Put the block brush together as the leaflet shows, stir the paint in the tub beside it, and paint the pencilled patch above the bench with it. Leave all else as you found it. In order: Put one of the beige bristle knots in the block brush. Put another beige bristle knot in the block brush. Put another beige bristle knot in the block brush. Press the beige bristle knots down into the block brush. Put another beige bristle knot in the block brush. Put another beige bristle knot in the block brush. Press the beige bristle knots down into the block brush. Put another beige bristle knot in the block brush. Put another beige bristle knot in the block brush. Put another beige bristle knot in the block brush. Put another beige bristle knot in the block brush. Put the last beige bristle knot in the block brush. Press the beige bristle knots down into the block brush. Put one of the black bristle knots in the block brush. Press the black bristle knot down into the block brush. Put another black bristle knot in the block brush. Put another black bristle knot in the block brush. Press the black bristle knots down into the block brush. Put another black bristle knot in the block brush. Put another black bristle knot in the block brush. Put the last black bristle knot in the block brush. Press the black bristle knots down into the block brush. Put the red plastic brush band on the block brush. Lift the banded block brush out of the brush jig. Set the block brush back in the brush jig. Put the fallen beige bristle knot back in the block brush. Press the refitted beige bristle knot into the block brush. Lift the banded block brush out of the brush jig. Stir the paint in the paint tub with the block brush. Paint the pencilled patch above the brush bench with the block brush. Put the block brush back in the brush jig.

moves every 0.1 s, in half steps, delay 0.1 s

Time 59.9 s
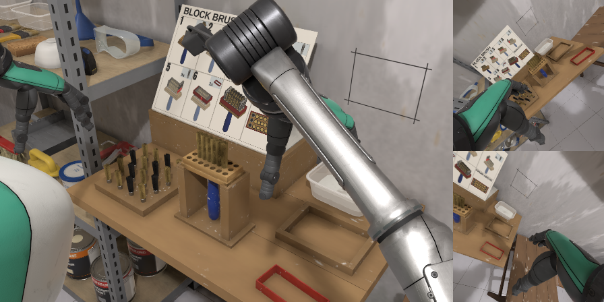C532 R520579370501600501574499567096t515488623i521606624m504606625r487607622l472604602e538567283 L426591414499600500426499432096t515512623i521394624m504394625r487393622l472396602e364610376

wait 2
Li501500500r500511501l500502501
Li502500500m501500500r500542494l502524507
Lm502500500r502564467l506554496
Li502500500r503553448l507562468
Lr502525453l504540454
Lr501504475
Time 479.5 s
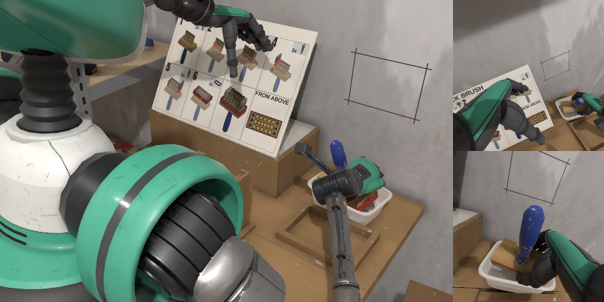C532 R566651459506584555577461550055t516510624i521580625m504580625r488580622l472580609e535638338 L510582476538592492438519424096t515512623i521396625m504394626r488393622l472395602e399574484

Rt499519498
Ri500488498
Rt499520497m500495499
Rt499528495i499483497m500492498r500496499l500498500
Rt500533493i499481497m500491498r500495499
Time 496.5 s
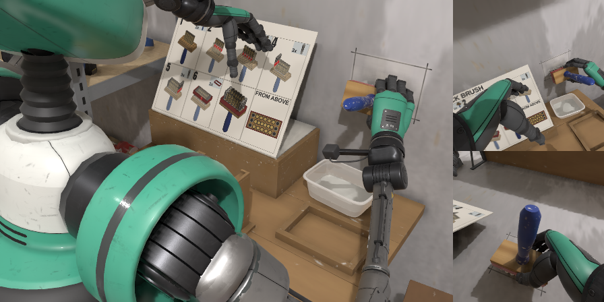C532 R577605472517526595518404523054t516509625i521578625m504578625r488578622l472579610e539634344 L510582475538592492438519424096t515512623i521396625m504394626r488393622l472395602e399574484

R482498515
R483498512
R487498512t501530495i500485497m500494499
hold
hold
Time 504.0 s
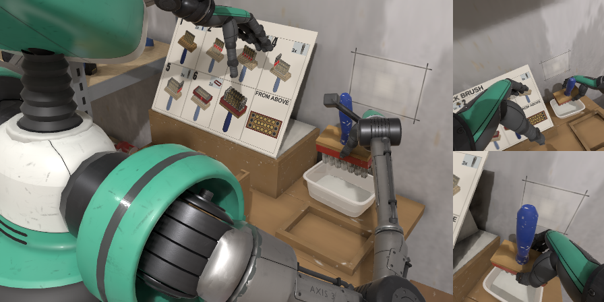C532 R567626469483583553559466573054t516509625i521578626m504579625r488579621l472579610e547623346 L510582476538592492438519424096t515512623i521396625m504394626r488393622l472395602e399574484

R491466489520500483500
R491464489522500483500
R493462491524500481500
R493464491526500480500
R495464493526500480500
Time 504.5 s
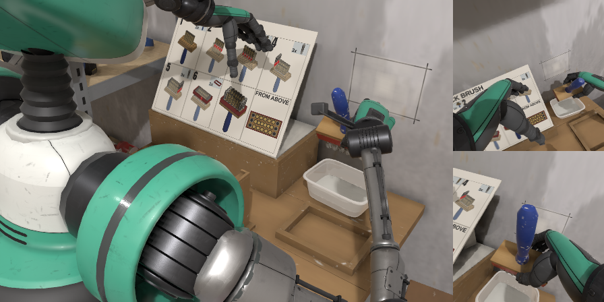C532 R565618467496574567553445565054t516509625i521578626m504579625r488578621l472579610e546625340 L510582476538592492438519424096t515512623i521396625m504394626r488393622l472395602e399574484

R495466495526500480500
R498468498526500480500
R500472502526500480500
R503476506526500480500
R505478507526500480500
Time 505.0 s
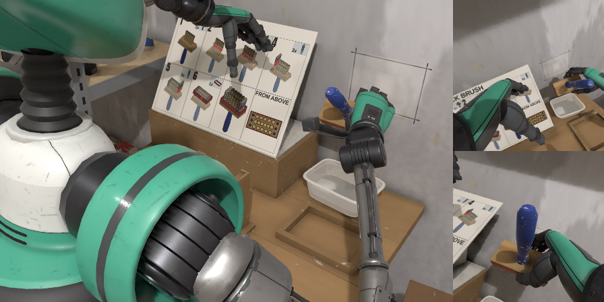C532 R565609467509554583539421547054t516509625i521578626m504579625r488578621l472579610e540632338 L510582476538592492438519424096t515512623i521396625m504394626r488393622l472395602e399574484

R507482509524500481500
R511484511524500481500
R512490513522500483500
R510492515520500485500
R512494517518500485500
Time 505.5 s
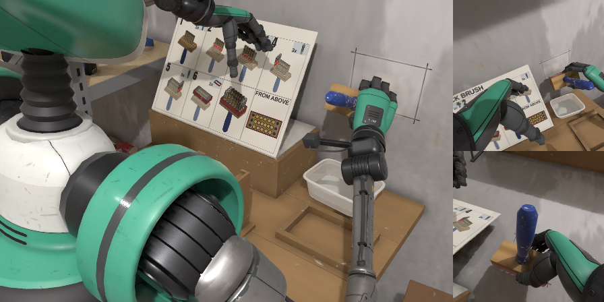C532 R568605471516535592525408530054t516509625i521578626m504579625r488578621l472579610e535638342 L510582476538592492438519424096t515512623i521396625m504394626r488393622l472395602e399574484

R512496517517500488500
R512498515509500493500
R509500511
R505498505
R500498502
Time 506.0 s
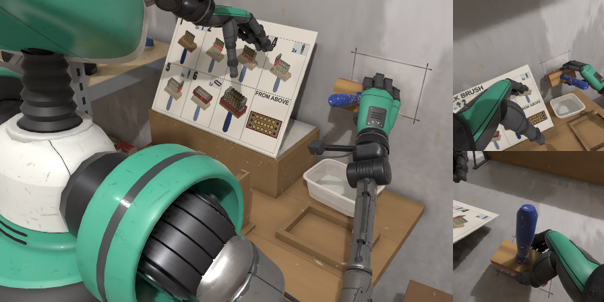C532 R571605474518527595519405524054t516509625i521578626m504579625r488578621l472579610e535638347 L510582476538592492438519424096t515512623i521396625m504394626r488393622l472395602e399574484

hold
hold
R502498502t502529495i499485497m501493498r499496499
R505498505
R505498507502500500500
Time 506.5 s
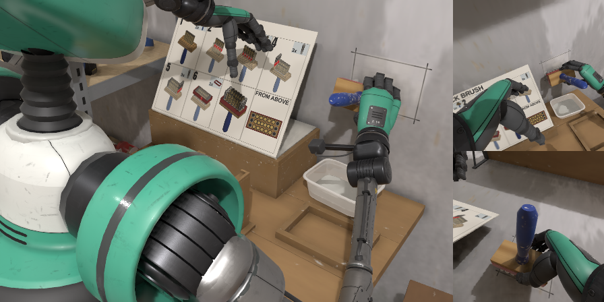C532 R572605475518527595519405524054t517509625i520578625m504578625r487578621l472579610e535638347 L510582476538592492438519424096t515512623i521396625m504394626r488393622l472395602e399574484

R505496505
hold
hold
R500490502
R500480502
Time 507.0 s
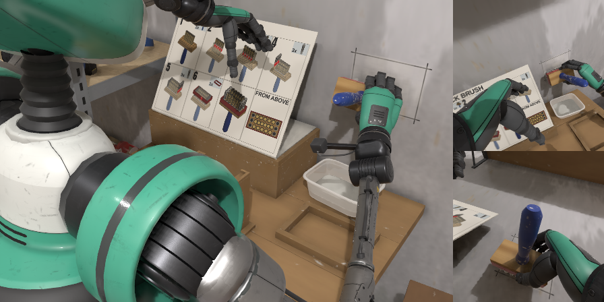C532 R573605475518527595519405523054t517508625i520577625m504578624r487578621l472579610e536637348 L510582476538592492438519424096t515512623i521396625m504394626r488393622l472395602e399574484

R500470502
R500466502t500531495
R500462502
R500460500t498530495m501495499
R500464500
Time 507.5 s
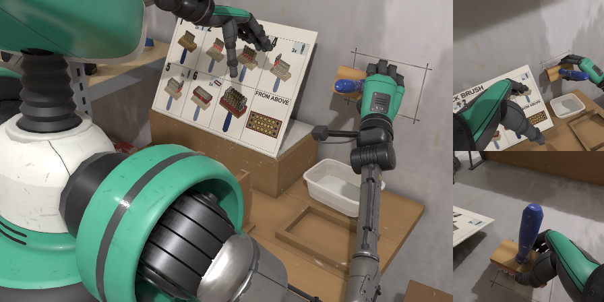C532 R572596476517527595520405524054t518508625i520577625m504577625r487577621l472579610e539634349 L510582476538592492438519424096t515512623i521396625m504394626r488393622l472395602e399574484

R502466500
R502468500
R500470500
R500480500
R502492500
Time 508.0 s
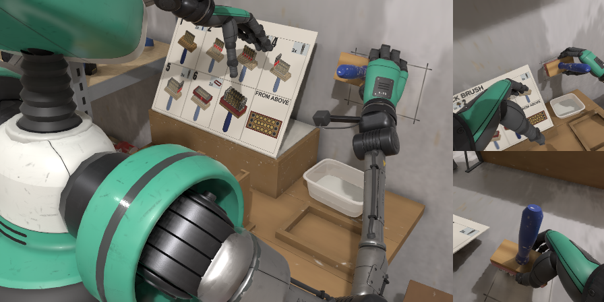C532 R572590476517527595519405524054t517508625i520577625m505578625r487577621l472579610e541632349 L510582476538592492438519424096t515512623i521396625m504394626r488393622l472395602e399574484

R507496495
R513496490
R520498485
R524500483
R526500482
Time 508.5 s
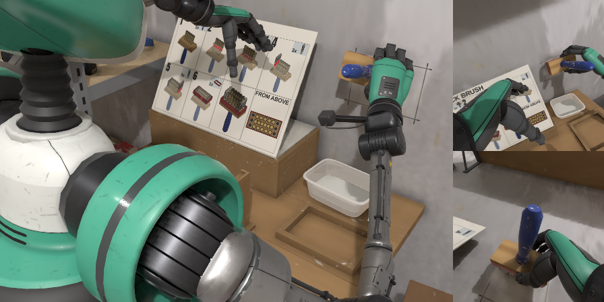C532 R576589473517526595519405523054t517508625i520578625m505578625r487577621l472579610e543630347 L510582476538592492438519424096t515512623i521396625m504394626r488393622l472395602e399574484

R524500483
R522498485
R519498487t498530495m500495499r501497500
R513498492
R506500497
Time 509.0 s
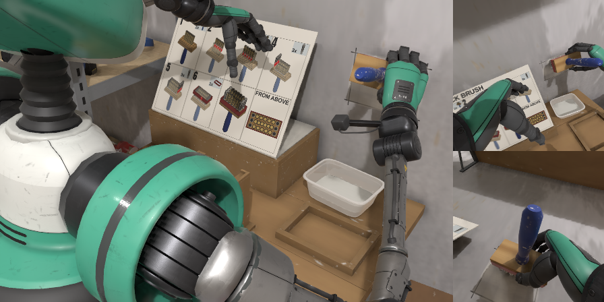C532 R580589470517526595519405523054t517508625i520578625m505578625r487577621l472579610e545627343 L510582476538592492438519424096t515512623i521396625m504394626r488393622l472395602e399574484

R502508500
R502518500
R504528499
R504534501
R502536502
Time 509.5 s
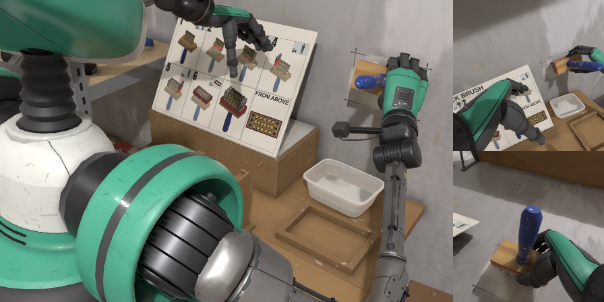C532 R580594469518526595519404523054t515509625i520578625m505578625r488578621l472579610e543629342 L510582475538592492438519424096t515512623i521396625m504394626r488393622l472395602e399574484

R502538502
R502536502
R502534502
R500530502
R500526502
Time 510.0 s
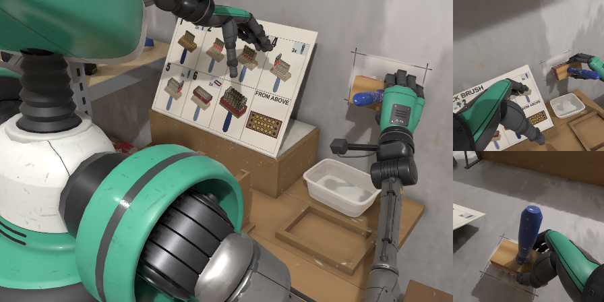C532 R580602469518526595519404523054t515509625i520578625m505578625r488578621l472579610e541632342 L510582476538592492438519424096t515512623i521396625m504394626r488393622l472395602e399574484

R500516502t501530496i500486498m499494499
hold
hold
R502506502
R502510502
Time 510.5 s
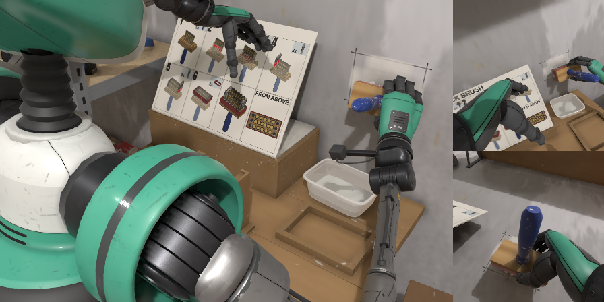C532 R580604469518526595519404523054t515509625i520578625m504578625r488578621l472579610e540633342 L510582476538592492438519424096t515512623i521396625m504394626r488393622l472395602e399574484

R502512502
R502510502
R502500502
R502488502
R500480502
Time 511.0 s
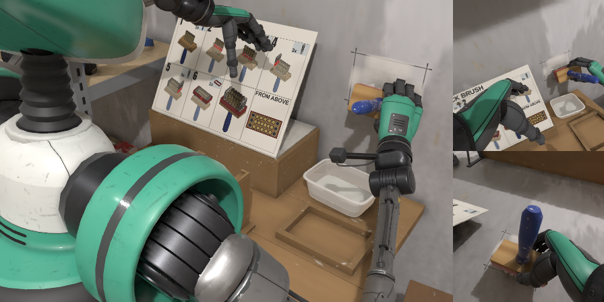C532 R580605469518526595519405523054t516509625i520578625m504578625r488578621l472579610e539634342 L510582476538592492438519424096t515512623i521396625m504394626r488393622l472395602e399574484

R500478502t501532494i500485497
R500492502
R498508502
R500518502
R500520502
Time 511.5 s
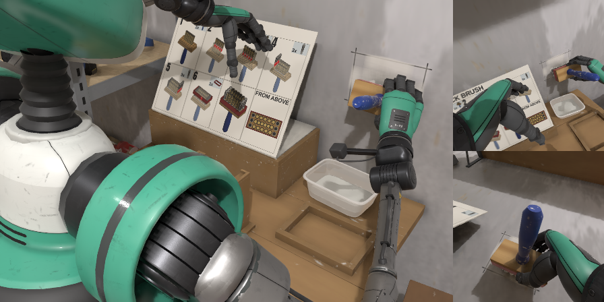C532 R580604469518526595519405523054t517509625i520578625m504578625r488578621l472579610e540633342 L510581476538592492438519424096t515512623i521396625m504394626r488393622l472395602e399574484

R502506502t500529495
R502490502
R502480500t499528496i500485498
R500478500
R500492500i500486498
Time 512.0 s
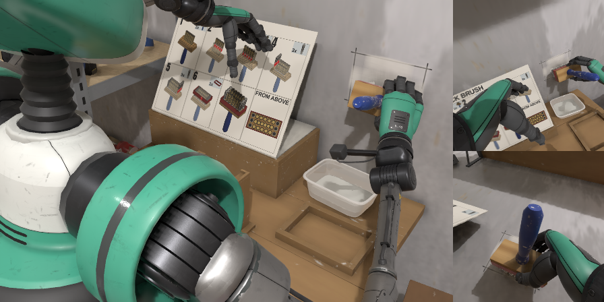C532 R581604469518527595519405523054t517509625i520578625m504578625r488578621l472579610e540633342 L510582476538592492438519424096t515512623i521396625m504394626r488393622l472395602e399574484

R500506502t499528496
R502516502
R500520502
R493516509
R486506514
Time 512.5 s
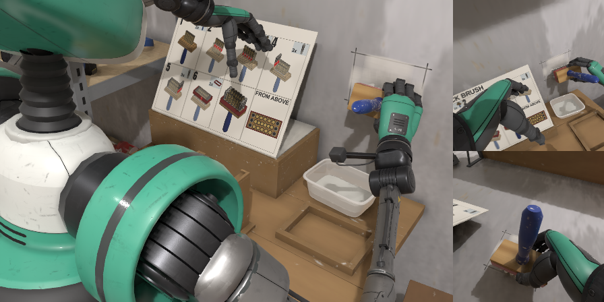C532 R580606469518526595519405523054t516509625i521578625m504578625r488578621l472579610e540633342 L510582476538592492438519424096t515512623i521396625m504394626r488393622l472395602e399574484

R480498519
R479496521
R477496521
R477496521
R478498519
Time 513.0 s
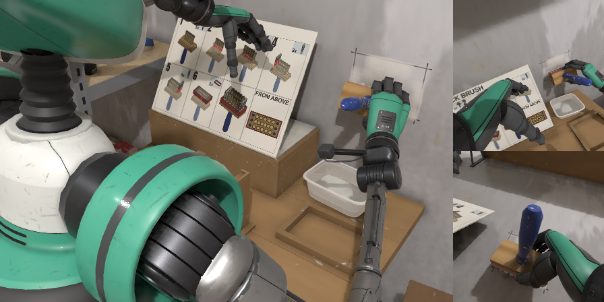C532 R575606473518527595519405523054t516509625i521578625m504578625r488578621l472579610e537636345 L510582475538592492438519424096t515512623i521396625m504394626r488393622l472395602e399574484

R480498517
R486492514
R493484507
R498480502
R500480502
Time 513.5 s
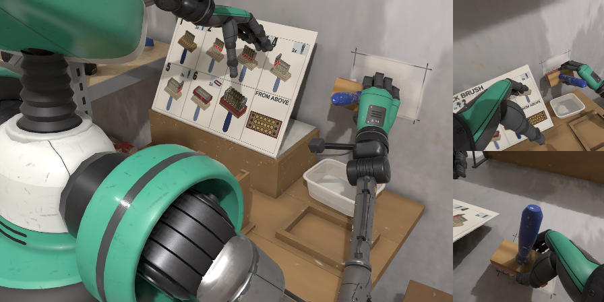C532 R572604476518527595519405523054t516508625i521578625m504578625r488578621l472579610e535638348 L510582476538592492438519424096t515512623i521396625m504394626r488393622l472395602e399574484

R500492500
R502508500
R502518500
R502518502
R500504502
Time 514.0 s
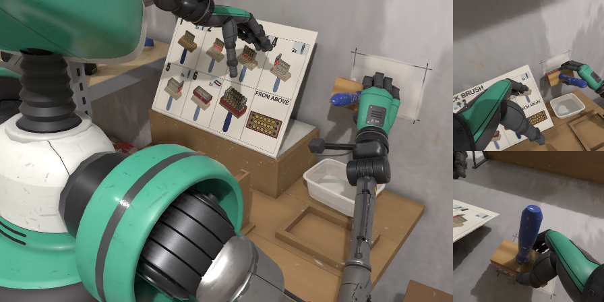C532 R572605476518526595519405523054t516509625i521578625m504578625r488578621l472579610e535638348 L510582476538592492438519424096t515512623i521396625m504394626r488393622l472395602e399574484

R500490502
R500482502
R500480502
R502492500
R502506500
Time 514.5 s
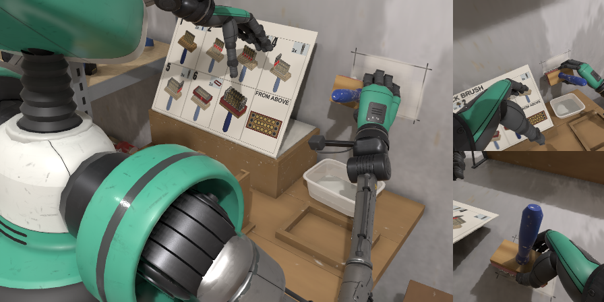C532 R572603476517527595519405523054t516509625i521578625m504578625r488578621l472579610e536637349 L510582476538592492438519424096t515512623i521396625m504394626r488393622l472395602e399574484

R502516500
R502518502
R502502502
R500484502
R500474502
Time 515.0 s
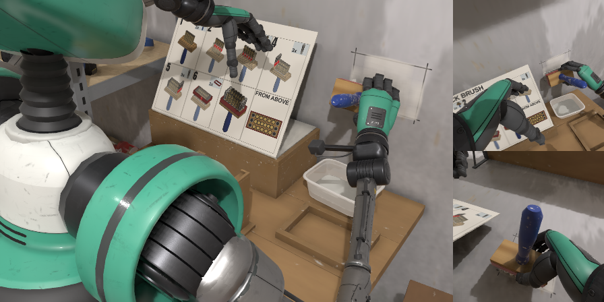C532 R572605476518527595519405523054t516508625i521578625m504578625r488578621l472579610e535638348 L510582476538592492438519424096t515512623i521396625m504394626r488393622l472395602e399574484

R502468500
R502466500
R500466500
R500468500
R500470500
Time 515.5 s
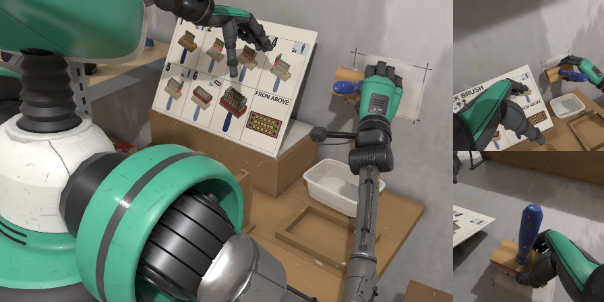C532 R572598476518527595519405524054t517508625i521578625m504578625r488578621l472579610e537636349 L510582476538592492438519424096t515512623i521396625m504394626r488393622l472395602e399574484

R500470500
R500470502
R500470500
R500470500
R500470500
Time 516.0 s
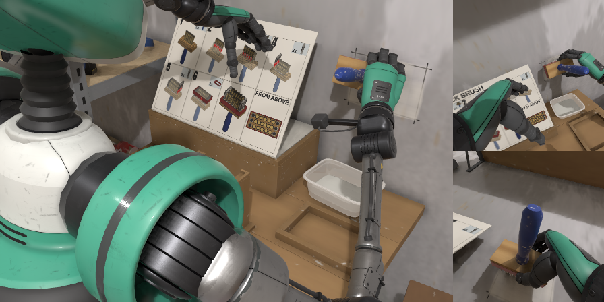C532 R572591476518527595520405523054t516508625i521578625m504578625r488578621l472579610e539633350 L510582476538592492438519424096t515512623i521396625m504394626r488393622l472395602e399574484

R500472498
hold
R500492500
hold
hold
